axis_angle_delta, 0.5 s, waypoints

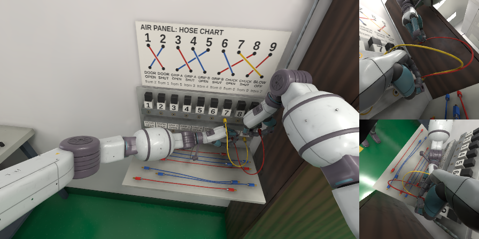R 883 -176 245, 37 -38 -85, -22 85 -48, 0, tips 24 45 133, 27 72 135, 9 56 78. L 927 -90 113, 50 -72 -48, -29 39 -88, 0, tips 27 -47 134, 28 -64 135, 9 -55 87. Base. Camera 276 -102 708, 70 35 -63, 48 -88 4

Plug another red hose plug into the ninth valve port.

right position: 0.4 0.2 -0.3; rotation: -0.47 0.88 0.01 0.3; gripper: 0.0; thumb: 0.0 0.3 -0.1; index: 0.0 -0.5 -0.3; middle: 0.0 0.0 0.1
left position: 1.3 1.3 -0.4; rotation: 0.27 0.55 0.79 0.5; thumb: -0.2 -0.7 -0.3; index: 0.1 0.5 -0.2; middle: 0.0 0.0 -0.2
base: 0.0 0.0 0.0
